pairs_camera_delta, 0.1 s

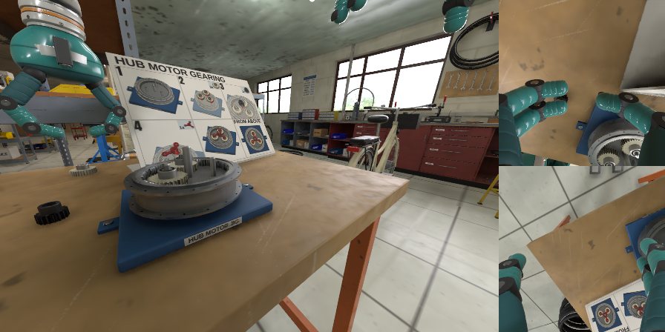R 173 -172 182, 0 96 28, -98 6 -21, 126, tips 0 -75 146, 12 74 147, -12 74 147. L -282 -46 274, -4 97 23, 66 -15 73, 28, tips 0 23 129, 12 -22 131, -12 -22 131. Base. Camera 131, 0 -96 -28

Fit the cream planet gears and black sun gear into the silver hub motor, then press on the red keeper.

R: position x=+0 y=+0 z=+0 | L: position x=-42 y=-6 z=+25 rotation rx=+0.5 ry=-1.9 rz=-0.6 grip=+1 thumb thumb_x=+0 thumb_y=+0 thumb_z=+0 index index_x=+0 index_y=+0 index_z=+0 middle middle_x=+0 middle_y=+0 middle_z=+0 | base forward=+0 left=+0 turn_left=+0.0
